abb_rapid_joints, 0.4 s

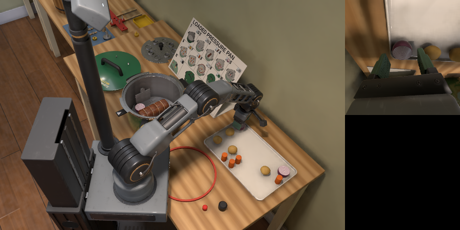R joints -40 65 63 6 54 -106, 497 389 47, -7 6 -100, -60 -80 0, 66. Torso joints 543. Base. Camera 219 -582 1254, -2 64 -77, 100 3 0
MoveAbsJ [-40.1,64.6,62.6,6.1,53.8,-106.5], vmax, fine, tool0;
g_MoveTo 65.5;
Set_torso [543.2];
Set_base [0.0,0.0,0.0];

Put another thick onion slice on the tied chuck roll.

MoveAbsJ [-40.0,66.9,61.4,6.2,52.8,-106.6], vmax, fine, tool0;
g_MoveTo 44.6;
Set_base [0.1,0.0,0.0];
